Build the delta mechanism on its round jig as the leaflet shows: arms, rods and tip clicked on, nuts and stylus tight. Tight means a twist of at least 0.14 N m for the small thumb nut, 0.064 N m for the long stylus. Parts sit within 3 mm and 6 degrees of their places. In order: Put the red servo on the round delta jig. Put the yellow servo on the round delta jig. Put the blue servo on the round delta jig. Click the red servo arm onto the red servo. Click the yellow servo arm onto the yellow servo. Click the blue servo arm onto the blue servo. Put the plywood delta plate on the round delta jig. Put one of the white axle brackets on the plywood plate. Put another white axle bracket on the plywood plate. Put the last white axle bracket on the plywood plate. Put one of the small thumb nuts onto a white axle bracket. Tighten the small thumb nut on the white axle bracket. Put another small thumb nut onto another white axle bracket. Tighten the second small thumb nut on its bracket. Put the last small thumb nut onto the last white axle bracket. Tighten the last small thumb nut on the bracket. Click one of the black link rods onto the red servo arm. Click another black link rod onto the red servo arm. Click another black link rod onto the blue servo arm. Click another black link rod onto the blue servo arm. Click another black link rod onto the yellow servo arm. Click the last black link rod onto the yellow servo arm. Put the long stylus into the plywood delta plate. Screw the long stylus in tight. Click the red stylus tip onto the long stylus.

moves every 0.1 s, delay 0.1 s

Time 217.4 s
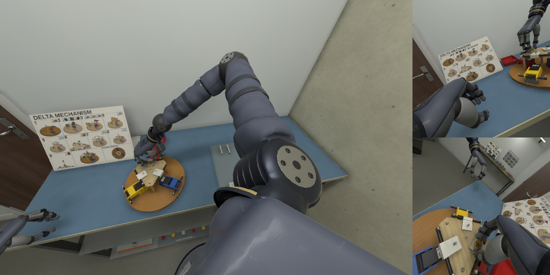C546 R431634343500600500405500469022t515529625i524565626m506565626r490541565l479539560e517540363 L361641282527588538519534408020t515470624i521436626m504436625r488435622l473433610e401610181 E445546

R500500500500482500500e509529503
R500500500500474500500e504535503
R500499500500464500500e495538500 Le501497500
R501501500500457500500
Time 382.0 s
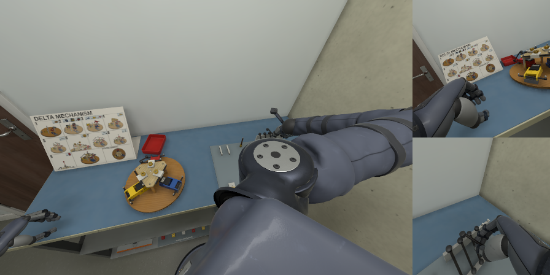C546 R591638391479594528579499562002t515538624i524554625m506555625r491540560l480539554e604544302 L361642282527588538519534408020t515470624i521436626m504436625r488435622l473433610e401610181 E445546

R468499495493484494500
R468499495494484494500
R467498495495484494500
R467498494495484494500
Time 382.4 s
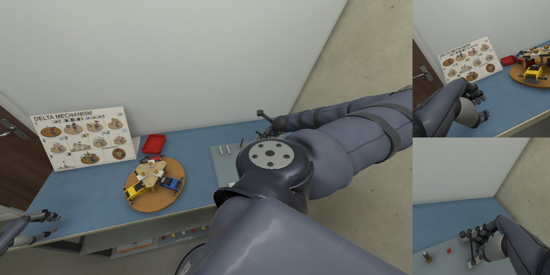C546 R577637388483598513562500579002t515538624i524554625m506555625r491540560l480539554e601538309 L361642282527588538519534408020t515470624i521436626m504436625r488435622l473433610e401610181 E445546

R466499494496483494500
R465499494497483494500
R464499494497483494500
R465499494498483495500
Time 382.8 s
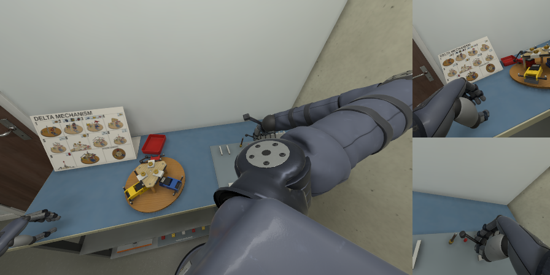C546 R562637385491599505540500592002t515538624i524554625m506555625r491540560l480539554e598535315 L361642282527588538519534408020t515470624i521436626m504436625r488435622l473433610e401610181 E445546

R464499494498483496500
R464499493499482496500
R464499492499482496500
R464499493500482497500
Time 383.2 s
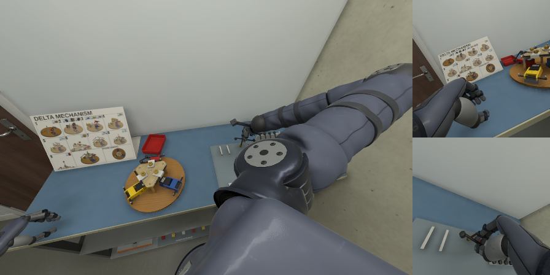C546 R547636382497600501514500599002t515538624i524554625m506555625r491540560l480539554e594534321 L361642282527589538519534408020t515470624i521436626m504436625r488435622l473433610e401610181 E445546

R463499493500482498500
R463499492500482499500
R464499493500482500500
R463499493500482501500
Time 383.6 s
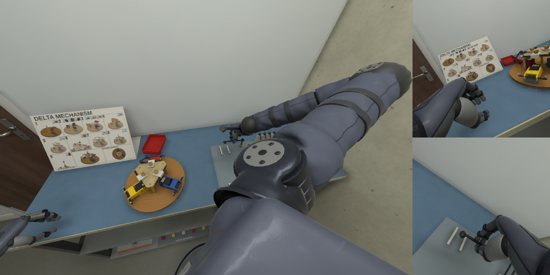C546 R531636379500600500487500599002t515538624i524554625m506555625r491540560l480539554e591536327 L361642282527588538519534408020t515470624i521436626m504436625r488435622l473433610e401610181 E445546

R464499492500482501500
R464498492499482502500
R464498493499482503500
R464499493499482503500
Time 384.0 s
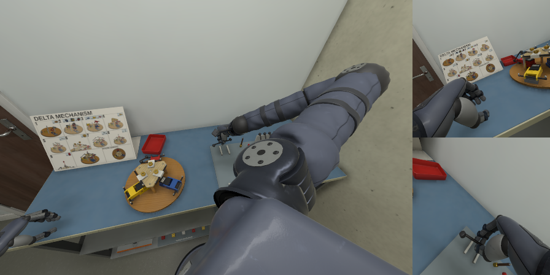C546 R515635376498600499461500592002t515538624i524554625m506555625r491540560l480539554e587538333 L361642282527588538519534408020t515470624i521436626m504436625r488435622l473433610e401610181 E445546

R465499493498482503500
R466499494497482504500
R466499494497483505500
R466499494496483505500
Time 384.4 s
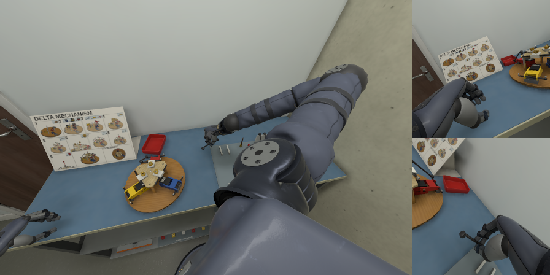C546 R500635373494600495437500578002t515538624i524554625m506555625r491540560l480539554e583541339 L361642282527588538519534408020t515470624i521436626m504436625r488435622l473433610e401610181 E445546

R467499494496483505500
R467499494495483505500
R467499495494484505500
R468499495493484505500
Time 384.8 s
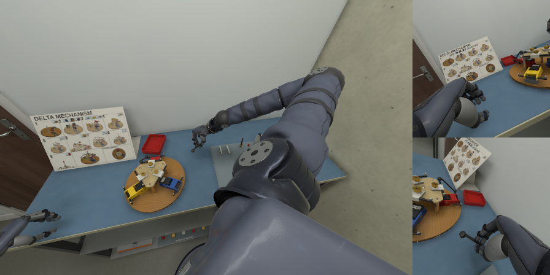C546 R485635369489598486420500560002t515538624i524554625m506555625r491540560l480539554e576544345 L361642282527589538519534408020t515470624i521436626m504436625r488435622l473433610e401610181 E445546

R468499495492484505500
R468499495492484504500
R469499495492484504500
R469499495491484504500
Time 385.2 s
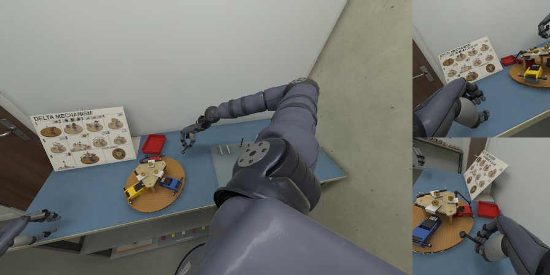C546 R471634367488595471408501539002t515538624i524554625m506555625r491540560l480539554e569554351 L360642282527589538519534408020t515470624i521436626m504436625r488435622l473433610e401610181 E445546

R469500495490485504500
R471500495490486503500
R482500497494491502500
hold
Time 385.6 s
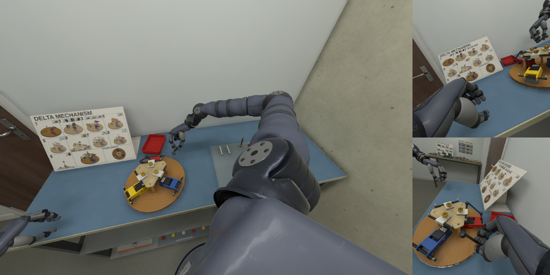C546 R458634364492589456402500518002t515538624i524554625m506555625r491540560l480539554e558567356 L361642282527589538519534408020t515470624i521436626m504436625r488435622l473433610e401610181 E445546

hold
hold
hold
hold
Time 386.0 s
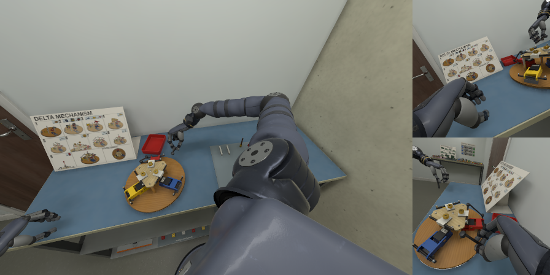C546 R458634364492589456402499518002t515538624i524554625m506555625r491540560l480539554e556568356 L360642282527588538519534408020t515470624i521436626m504436625r488435622l473433610e401610181 E445546

hold
R500501500
hold
hold
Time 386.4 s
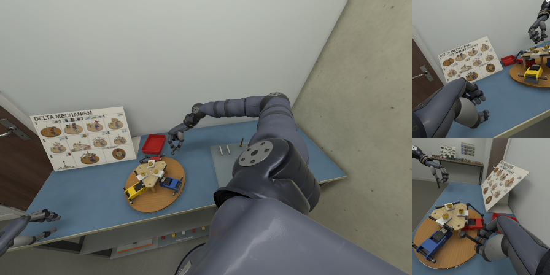C546 R458635364492589456402500518002t515538624i524554625m506555625r491540560l480539554e557568356 L361642282527588538519534408020t515470624i521436626m504436625r488435622l473433610e401610181 E445546

hold
R488501498495494500500e483509505
R475502497490488501500
R469503497488486501500
R470505496488486500500
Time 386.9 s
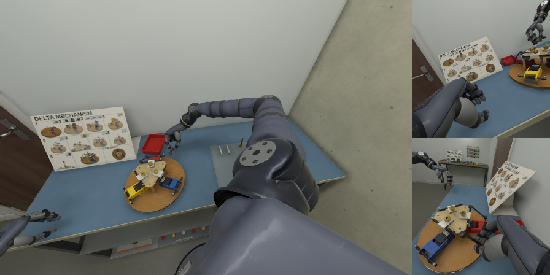C546 R453635364495586449400500509002t515538624i524554625m506555625r491540560l480539554e549573358 L360642282527589538519534408020t515470624i521436626m504436625r488435622l473433610e401610181 E445546

R471507496488486500500
R474509496489487499500
R482512496491490499500
R490514498494493499500
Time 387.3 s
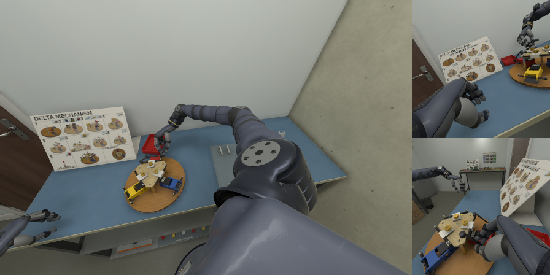C546 R441637361508575434401500488002t515538624i524554625m506555625r491540560l480539554e527584358 L361642282527589538519534408020t515470624i521436626m504436625r488435622l473433610e401610181 E445546

R497509500497496499500
R500503500499499500500
hold
hold
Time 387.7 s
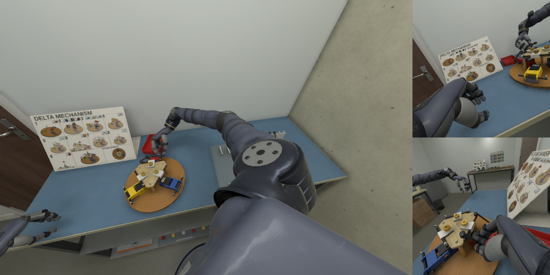C546 R439641360513571430402500482002t515538624i524554625m506555625r491540560l480539554e517587357 L361642282527589538519534408020t515470624i521436626m504436625r488435622l473433610e401610181 E445546

hold
hold
R500501499502500499500
R500502498503501498500
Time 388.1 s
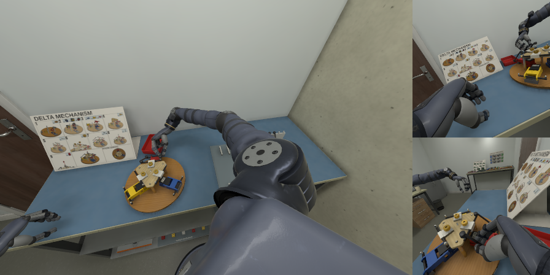C546 R439641361513571430402500482002t515538624i524554625m506555625r491540560l480539554e518587357 L361642282527588538519534408020t515470624i521436626m504436625r488435622l473433610e401610181 E445546

R500504499
R500507500
R500506499
R500504500
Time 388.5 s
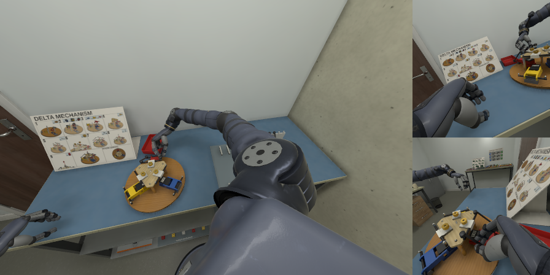C546 R439643360513572432402502483002t515538624i524554625m506555625r491540560l480539554e518587357 L360642282527588538519534408020t515470624i521436626m504436625r488435622l473433610e401610181 E445546

hold
hold
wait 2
R500500500t501507498i499496499m500496499l500499500
Rt500502499i500499499m500499499l500499500
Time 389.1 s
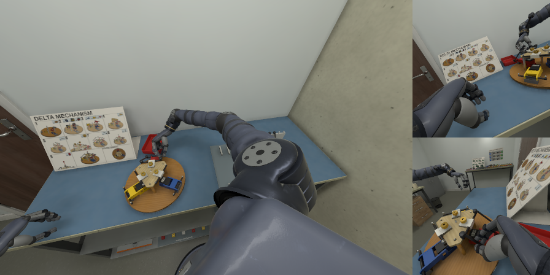C546 R439644360513572432402502483002t515538624i524554625m506555625r491540560l480538554e518588356 L361642282527588538519534408020t515470624i521436626m504436625r488435622l473433610e401610181 E445546

Rt500499500i500501500m500501500l500501500
Rt500498500i500502500m500502500l500501500
Rt500497500i500503500m500503500
Rt500496500i500504500m500504500
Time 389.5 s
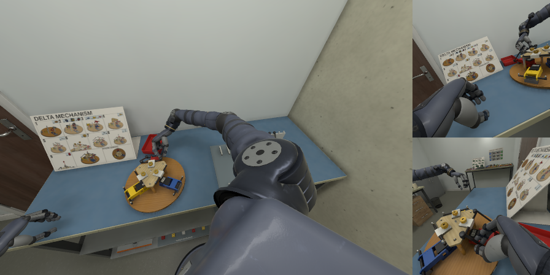C546 R439644360513572432402502483006t515536624i524556625m507556626r491540560l479539554e518588356 L361642282527588538519534408020t515470624i521436626m504436625r488435622l473433610e401610181 E445546

Rt500497500i500504500m500504500r500500501l501500501
Rt500499500i500503500r500500502l500500502
R500499500i500502500
R499495502r500500502l500500502
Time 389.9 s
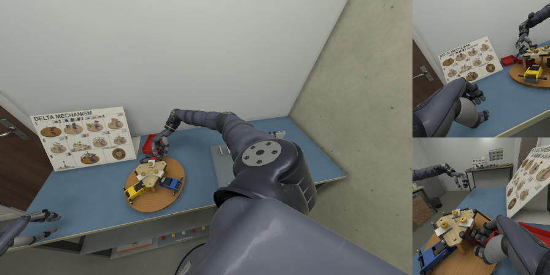C546 R439644360513572432402502483013t515533624i524560625m507561626r491540561l479539556e518588356 L361642282527588538519534408020t515470624i521436626m504436625r488435622l473433610e401610181 E445546

R498490504r500500502l500500502
R498489505
R498491505r499500502l500500502
R499494503r499500502
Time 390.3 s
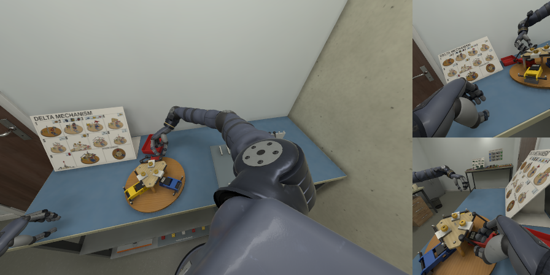C546 R438641362513572432401502483013t515533624i524561625m507561626r491540564l479539558e517587357 L361642282527588538519534408020t515470624i521436626m504436625r488435622l473433610e401610181 E445546

hold
hold
Rr500500501
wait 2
R501501499t500505500i500495500m500494500
R501502499
R501502499501500500500t500505500i500495500m500494500
